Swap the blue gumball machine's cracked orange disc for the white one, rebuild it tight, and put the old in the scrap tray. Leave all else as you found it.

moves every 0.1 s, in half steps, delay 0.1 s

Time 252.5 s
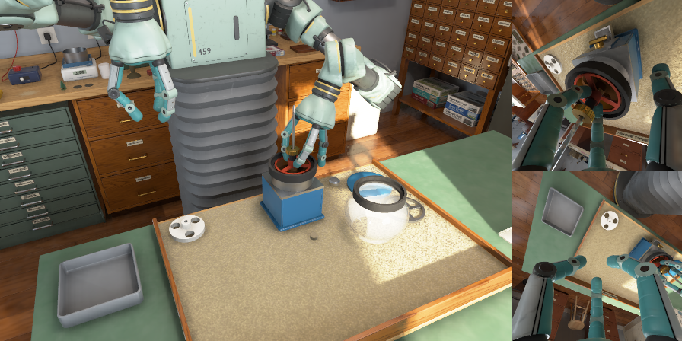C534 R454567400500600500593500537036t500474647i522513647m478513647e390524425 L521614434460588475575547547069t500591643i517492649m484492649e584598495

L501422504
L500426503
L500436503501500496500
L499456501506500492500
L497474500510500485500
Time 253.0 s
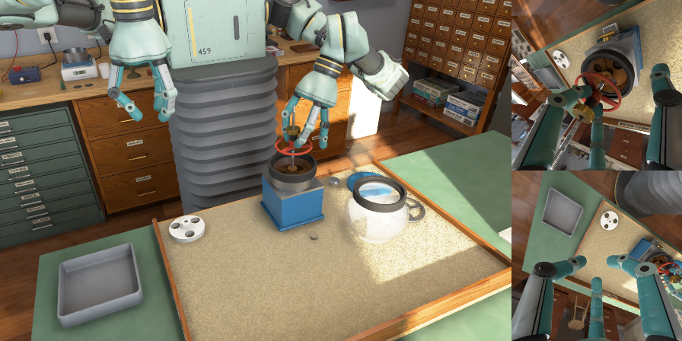C534 R454567400500600500593500537036t500474647i522513647m478513647e390524425 L521602434461589475575546547069t500591643i517493649m484492649e585589490

L494486500515500478500
L493492498516500473500
L492492497517500472500e484428449
L492494497517500472500e482422450
L492494497519500471500e481416452
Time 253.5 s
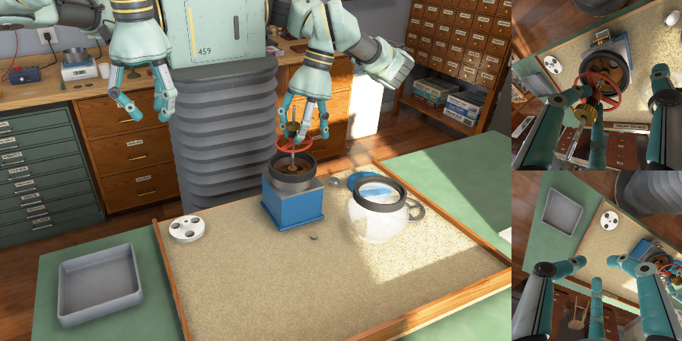C534 R454567400500600500593500537036t500474647i522513647m478513647e390524425 L520600433475595484581530551069t500591643i517493649m484493649e583578482

L492494497519500468500e474412450
L492496497520500466500e465416450
L490496496519500468500e457420450
L492496497517500472500e460434458
L493496498513500479500e468450470
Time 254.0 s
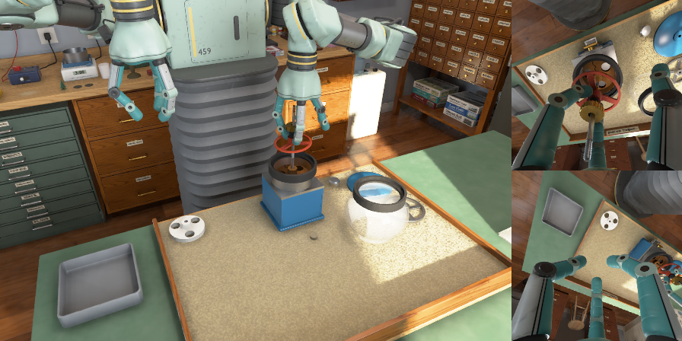C534 R454567400500600500593500537036t500474647i522513647m478513647e390524425 L519599433495600497585505553068t500591643i517494649m484494648e578562472

L496498501504500490500
L499498501500500500500
L499498501496500504500
hold
hold
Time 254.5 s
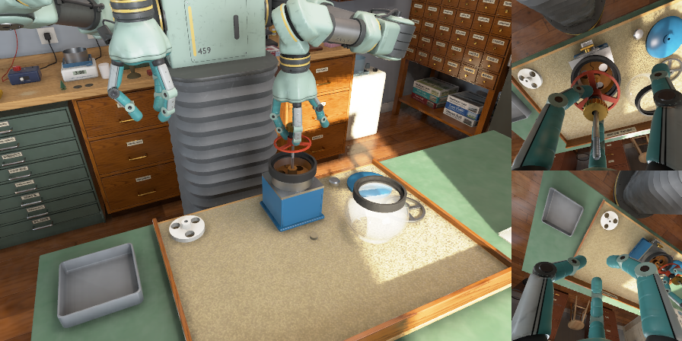C534 R454567400500600500593500537036t500474647i522513647m478513647e390524425 L519599433501600500585499553068t500591643i516494648m484494648e575557469

hold
Rt500487500i497499500m503499500 L499498501
Rt500468500
Rt500468502i498499500m502499500
Rt500477501
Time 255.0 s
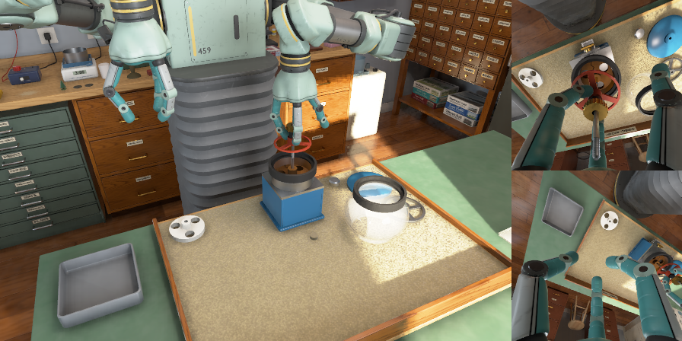C534 R454567400500600500593500537047t500453648i520512647m480512647e390524425 L519599433500600500585500553068t500591643i517495648m484495648e576557470

Rt500487501
Rt500488500
Rt500489500
Rt500489499
Rt500489498
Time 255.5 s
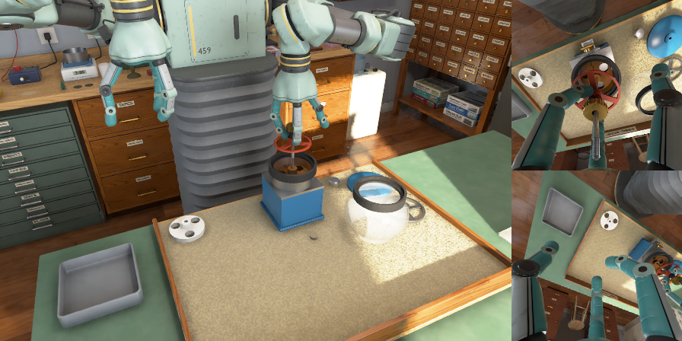C534 R454567400500600500593500537063t500428649i520512647m480512647e390524425 L519599433500600500585500553068t500591643i517495648m484495648e576557470

Rt500489497
Rt500490497
hold
hold
hold
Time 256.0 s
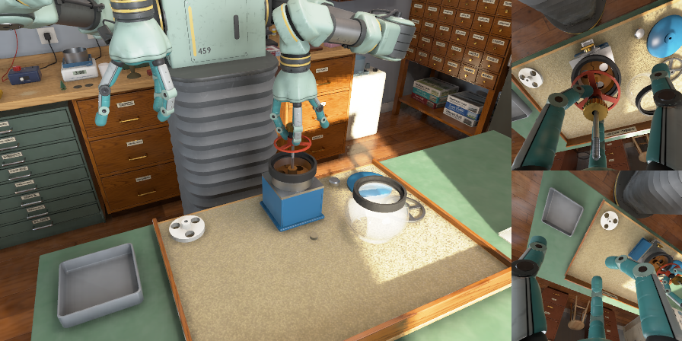C534 R454567400500600500593500537073t500414645i520512647m480512647e390524425 L519599433500600500585500553068t500591643i517495648m484495648e576557470

Rt500498500 L500494503t500489503i494499498m505499498
R500498503500498500500 L500490503t500479503
Rt500497499 L500486503
L500484503t500482500
R500498503 L500482503t500481500m505499499
L499482501t500480500
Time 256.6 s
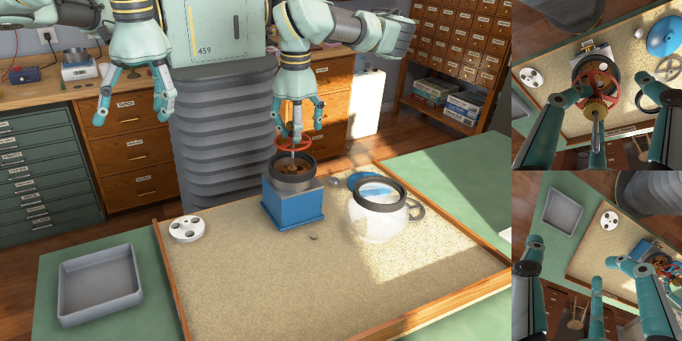C534 R454567400500600500593500538075t500410644i520512647m480512647e390524425 L519598433500600500585500553051t500566646i516494648m484494648e576556470

L499482501t500483500
L499484501t500487500
L499484501t500488500
L499482501t500488500
L499482501t500488500
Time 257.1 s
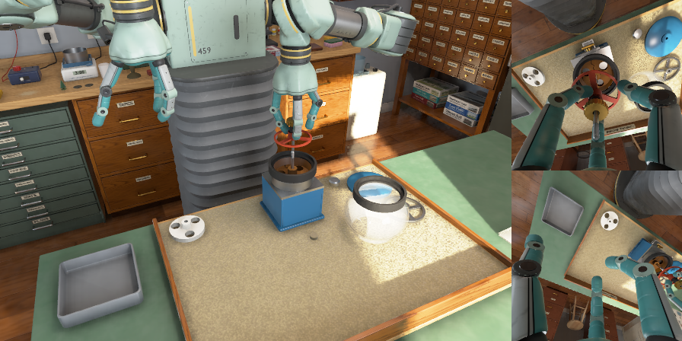C534 R454568400500600500593500538075t500410644i520512647m480512647e390524425 L519596433500600500585500553035t500541647i516494648m483494648e576555469

L499482501t500488500
L499482501t500488500
L499482501t500488500
L499482501t500488500
L500484503t500488500i497500499
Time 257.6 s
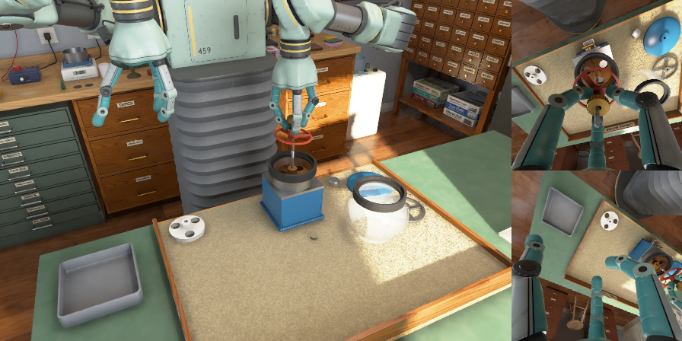C534 R454568400500600500593500538075t500410644i520512647m480512647e390524425 L518593432500600500585500553019t500522647i513493648m486493648e575552469

L500484503t500498499i494504497m507504497
L500480503t500493495i486508492m514508492
L499474501t500488492i480512487m520512487
L500468503t500488493
L501456504t500491496i485509490m514509491
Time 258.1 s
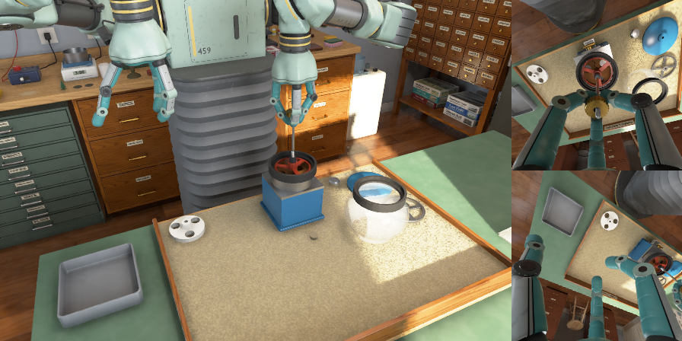C534 R454568399500600500593500538075t500410644i520512647m480512647e390524425 L518590432500600500585500553001t500513643i505496644m495497644e575550469

L504442507t500493497i488509492m512508492
L504428507
L504422507i488510491
R500496506 L504426507i488511491
R503498506500502500500 L507432507t500494497i486510490m515508490
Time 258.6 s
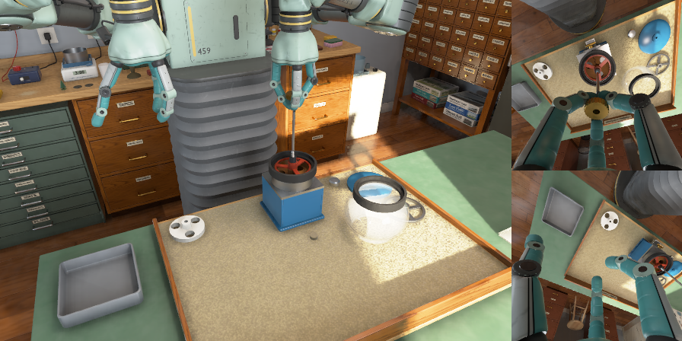C534 R453568399500600500593500538075t500410644i520512647m480512647e390524425 L518579432500600499585500553000t500510642i504498643m496500643e574543469

R514500512500502497500 L513450507t500498499i491504495m509502495
R531502520502502493500 L524460507t500505504i505496503m495494503
R557504533504500487500 L541474513t500503504
R583506545506500483500 L558484519t500501503
R604506555507500479500 L576492527t500497501
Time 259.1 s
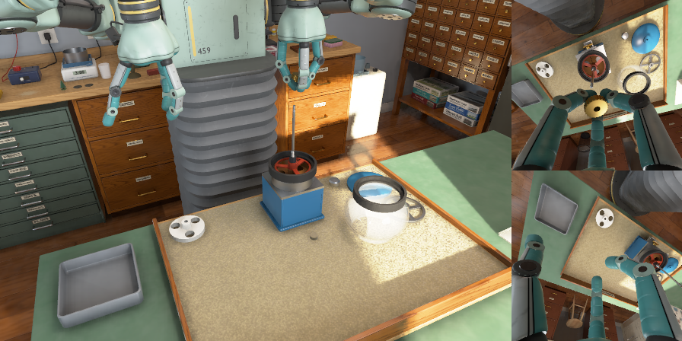C534 R459568402504600501593496537075t500410644i520512647m480512647e391526424 L522570433500600500585500553006t500515646i508496646m492496646e576535471

R616506563510500476500 L593496533t500496498i494503497m506503497
R622504568512500475500 L605498537t500492495i487507492m513507493
R622504568510500473500 L614498543t500490494i484509490m515509491
R622504568512500472500 L617498543t500493496i488506492m512506493
R621504567512500472500 L615498541t500493496i487506492m513506492
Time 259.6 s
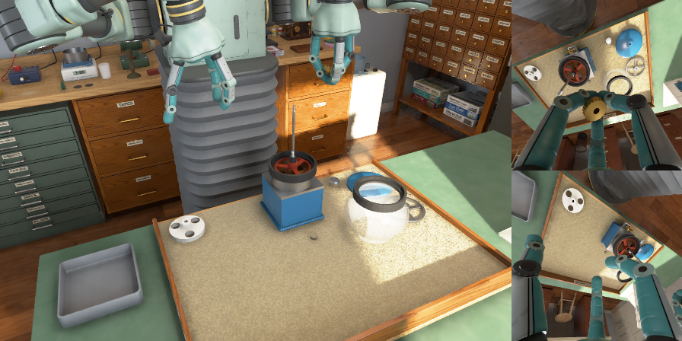C534 R481570414519598508591479536075t500410644i520512647m480512647e403533420 L541570439500600499585500553000t500510644i506498644m494498644e588534482

R619504566512500472500 L607496539t500503502i502498502m498497502
R618504564510500473500 L597496534t500499500i496501499m504501499
R615506561510500473500 L582496530t500494497i490504494m509504494
R609508556510500476500 L566498525t500492496m511505493
R588506545509500480500 L548498518t500494497i490504494m510504494
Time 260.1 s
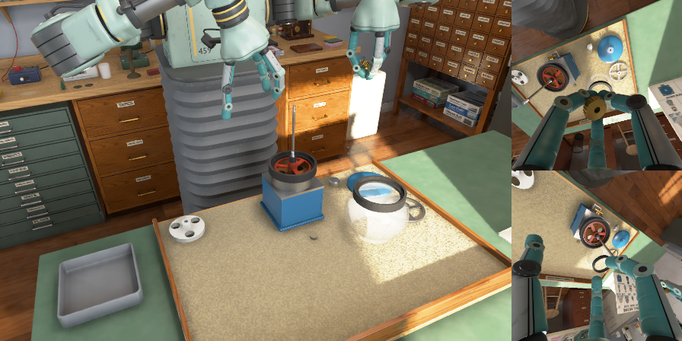C534 R505571426536592514586461534075t500410644i520512647m480512647e418543417 L561570446500600500585501553000t500510645i506498645m494498645e600534498

R564504535506500483500 L532498513t500495498i492504496m508503496
R538500522 L517496509t500496498i492503496
L506496506
Lt500497499i493503497m507502497
Lt500498499i494502497m506502497
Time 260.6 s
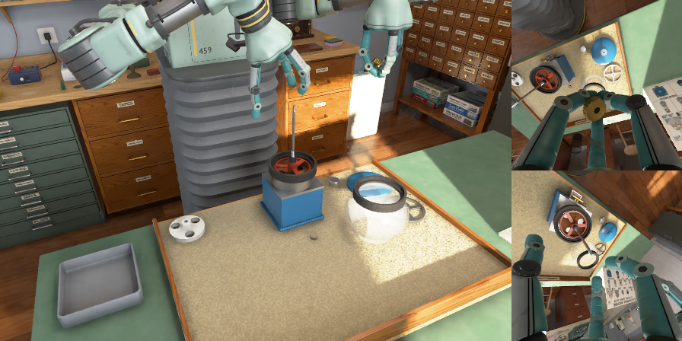C534 R517572432544588517582453533075t500410644i520512647m480512647e427548417 L566570448500600500585500553000t500510645i506498645m494498645e602534504

Li495502498m505501498
Lt500499499i496501498m504501498
Lt500499500i497500499m503500499
Lt500500501i498500499m502500499
R493496501 L496496501i500499500m500499500
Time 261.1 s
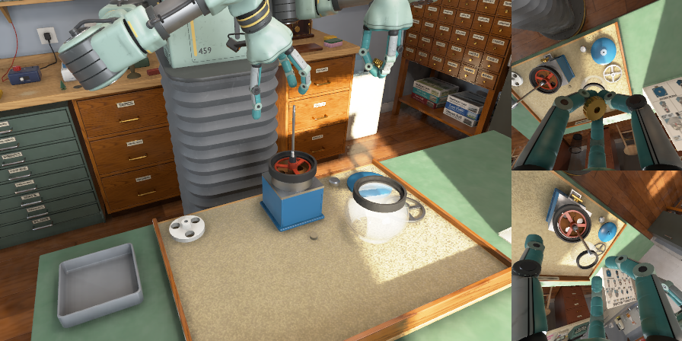C534 R517572432544588517582453533075t500410644i520512647m480512647e427549417 L567570448500600500585500553000t500511645i506497646m493497645e602534504

L493496501i501499500m499498500
Li501499500
hold
R496498501 Lt500501500i500499500
hold
